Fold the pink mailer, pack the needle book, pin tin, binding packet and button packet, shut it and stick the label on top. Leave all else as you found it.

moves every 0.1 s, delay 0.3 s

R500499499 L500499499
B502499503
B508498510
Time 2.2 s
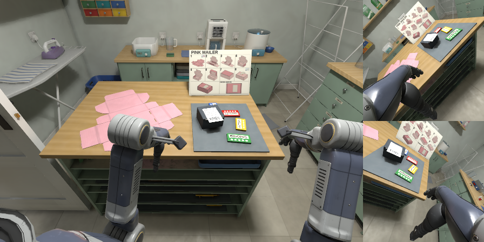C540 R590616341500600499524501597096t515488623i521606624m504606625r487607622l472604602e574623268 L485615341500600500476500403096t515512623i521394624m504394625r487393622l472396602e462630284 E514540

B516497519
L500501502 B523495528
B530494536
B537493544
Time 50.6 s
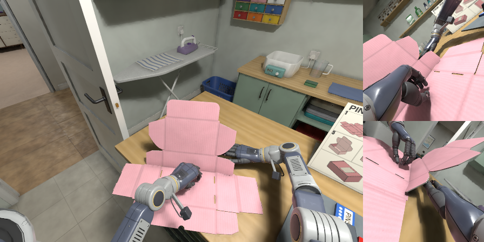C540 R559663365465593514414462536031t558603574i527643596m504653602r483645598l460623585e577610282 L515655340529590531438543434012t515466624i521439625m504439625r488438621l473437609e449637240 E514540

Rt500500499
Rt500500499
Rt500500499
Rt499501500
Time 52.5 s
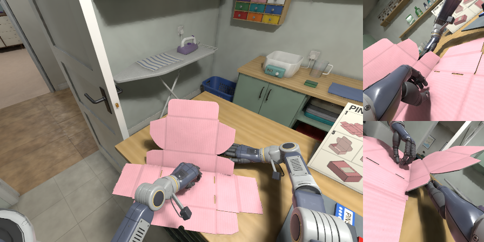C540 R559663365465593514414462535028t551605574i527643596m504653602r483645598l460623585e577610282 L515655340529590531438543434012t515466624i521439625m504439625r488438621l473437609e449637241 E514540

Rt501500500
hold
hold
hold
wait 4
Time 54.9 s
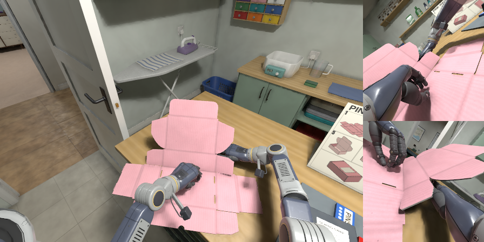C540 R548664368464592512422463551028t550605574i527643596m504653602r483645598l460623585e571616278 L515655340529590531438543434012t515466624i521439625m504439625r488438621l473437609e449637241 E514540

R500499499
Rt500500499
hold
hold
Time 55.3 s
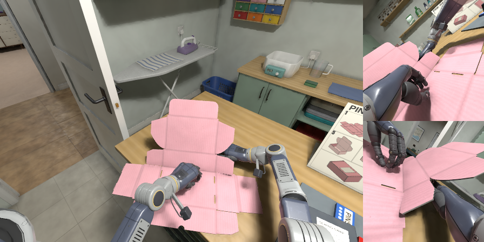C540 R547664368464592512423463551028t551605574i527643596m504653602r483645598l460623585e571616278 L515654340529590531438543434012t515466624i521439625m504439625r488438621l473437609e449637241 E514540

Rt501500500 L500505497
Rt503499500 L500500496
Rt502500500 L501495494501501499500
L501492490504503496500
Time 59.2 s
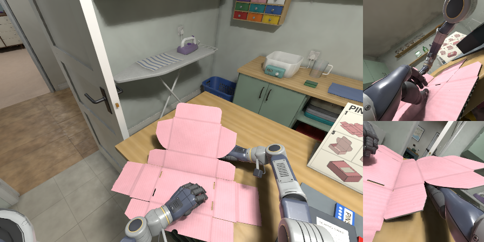C540 R547664368464592512423463551030t557603575i527643596m504653602r483645598l460623585e571616278 L520655322565562544449579465007t515461623i521439625m504439625r488439621l473437609e445631223 E514540

Rt499500500 L497498488
L498500486t501520501
L499503487t501516501
L499505490t502513501
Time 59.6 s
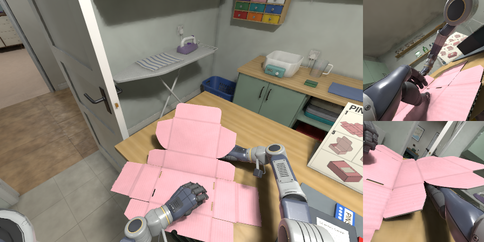C540 R547664368464592512423463551029t556604574i527643596m504653602r483645598l460623585e571616278 L520652320565562544449579465019t514473625i521439625m504439625r488439621l473437609e444630220 E514540

L499507492t503511501
L500507495t504510501
L500506496t504510501
Lt505510501
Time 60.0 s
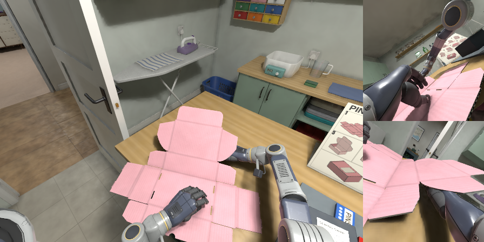C540 R547664368464592512423463551030t555604575i527643596m504653602r483645598l460623585e571616278 L519652315565562544449579466019t512473625i521439625m504439625r488439621l473437609e443628216 E514540

Lt505510502
Lt506509502
L501505498t506508502
L501506498
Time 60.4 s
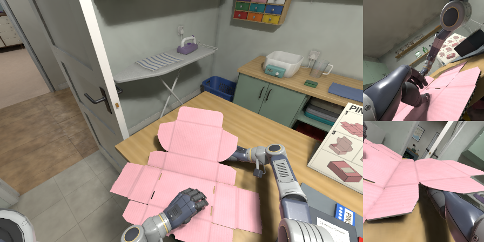C540 R547664368464592512423463551030t555604575i527643596m504653602r483645598l460623585e571616278 L519653315565562544449579465017t513471625i521439625m504439625r488439621l473437609e443628216 E514540

L501507498t505508501
L502507498
L502507498
L502507498t504511502
L502507498
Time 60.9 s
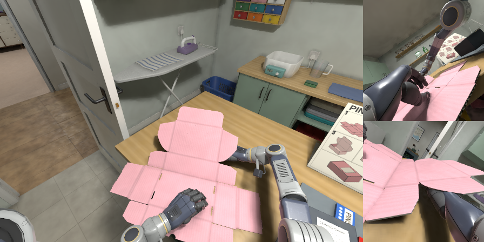C540 R547664368464592512423463551030t555604575i527643596m504653602r483645598l460623585e571616278 L519654315565562544449579465013t516467624i521439625m504439625r488439621l473437609e444628216 E514540

L502507498t503512503
Lt503513503
L503507499t502514503
Lt502515503
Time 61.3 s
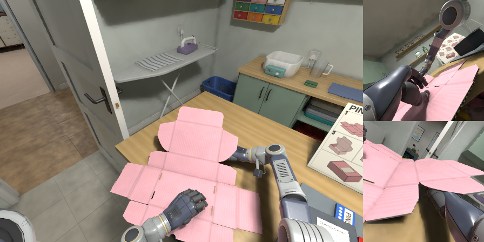C540 R547664368464592512423463551030t555604575i527643596m504653602r483645598l460623585e571616278 L519654315565562544449579465010t516464624i521439625m504439625r488439621l473437609e444628216 E514540

Rt499501500 Lt502516503
Lt502517503
R500500498t500501500 Lt501517503
R500500496e504503495 L502508499t501518503
R500500493t501500500 Lt501519503
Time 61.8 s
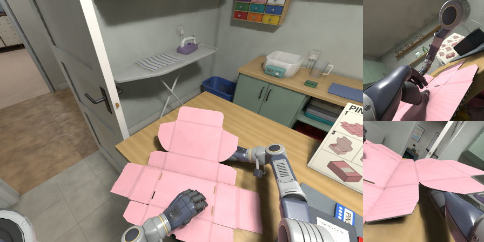C540 R547664368464592512423463551029t555604575i527643596m504653602r483645598l460623585e571616278 L519655315565562544449579465010t516464624i521439625m504439625r488439621l473437609e444628217 E514540

R501499490t499501500
R501499488500501501500t500501500 Lt500520503
R500500487501501501500 Lt500521503
R500500486 L502509499
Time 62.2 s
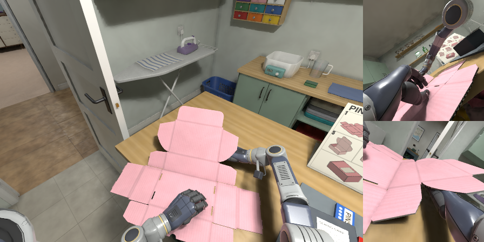C540 R547664365464592512423463551030t556604574i527643596m504653602r483645598l460623585e572619275 L519655315565562544449579465009t516464624i521439625m504439625r488439621l473437609e444628217 E514540

R500499486t499500500 Lt500522503
R500499487500499501500 Lt500523503
R499498489501498501500
R498496491502495501500t502499500 Lt500524503
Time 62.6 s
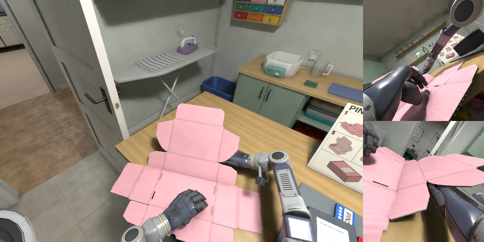C540 R547664359463592514424462552029t555604574i527643596m504653602r483645598l460623585e571624268 L519655315565562544449579465009t516463624i521439625m504439625r488439621l473437609e444628217 E514540

R496495493503492501500t501500500 Lt499525503
R495494494504491501500t502499500
R494494493505491501500t503499500 L502509499t499526503
R494494491505492500500t506498499
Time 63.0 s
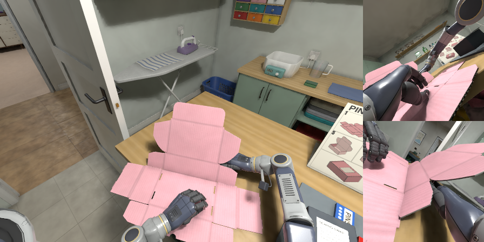C540 R546662356461591513421460546029t553604575i527643596m504653602r483645598l460623585e571625267 L519655315565562544449579465010t516464624i521439625m504439625r488439621l473437609e444628217 E514540

R494494489504493500500t504498499 Lt499527503
R495496488503494500500
R496498488501495500500t504499499 Lt499528502
R496499488500496500500t507498499 L502509499
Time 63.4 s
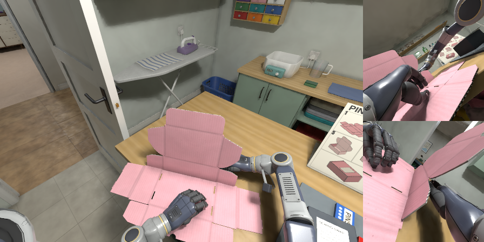C540 R544660352459590515416456533029t553604575i527643596m504653602r483645598l460623585e571626266 L519655315565562544449579465010t515464624i521439625m504439625r488439621l473437609e444628217 E514540

R496500487501497500500t506499499 Lt499528502
R496502486500497499500t507498499 L501509499
R496503487500496498500t508498499 Lt500528503
R496505488500496498500
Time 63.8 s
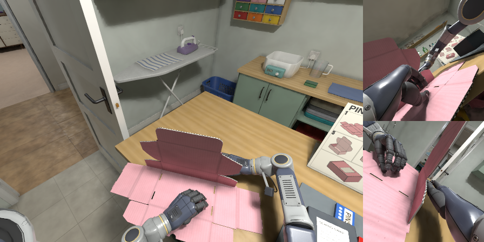C540 R542659347458590513414456528029t552604574i527643596m504653602r483645598l460623585e570627263 L520654315566562544449579466011t515466623i521439625m504439625r488439621l473437609e444628217 E514540

R497506489500496499500
R498506490500497499500 L501509499
R498505493500498499500
R499503495500498499500t505498501 L500509499
